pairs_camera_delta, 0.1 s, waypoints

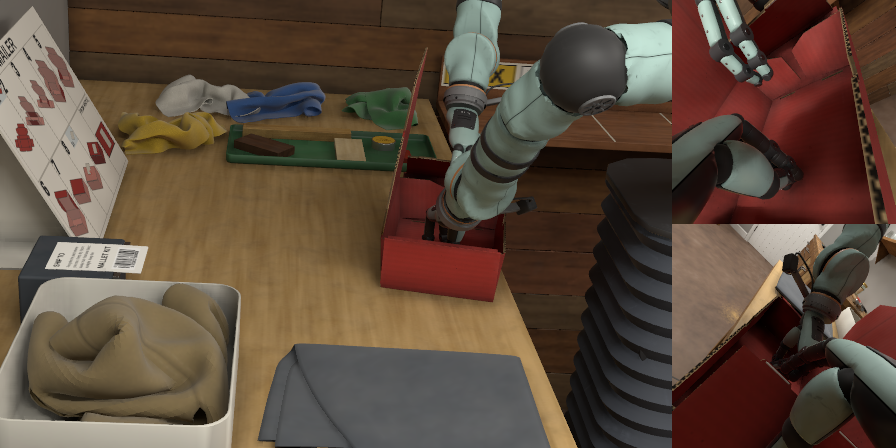R 187 -57 1556, -8 93 36, -21 33 -92, 81, tips 6 -23 97, 18 81 105, 4 81 105. L 156 50 1495, 1 85 53, 43 47 -77, 0, tips 11 -41 102, 17 -38 104, 3 -39 102. Base. Camera 645, 7 -91 -40

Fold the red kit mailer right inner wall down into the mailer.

R: position x=+0 y=+1 z=+0 rotation rx=+0.3 ry=+0.0 rz=+0.0 thumb thumb_x=+3 thumb_y=-1 thumb_z=+0 index index_x=+0 index_y=+0 index_z=+0 middle middle_x=+0 middle_y=+0 middle_z=+0 | L: position x=+0 y=+5 z=+1 rotation rx=+0.0 ry=-0.3 rz=-0.9 thumb thumb_x=+6 thumb_y=-21 thumb_z=-13 index index_x=-2 index_y=+16 index_z=-9 middle middle_x=+1 middle_y=+6 middle_z=-2 | base forward=+0 left=+0 turn_left=+0.0
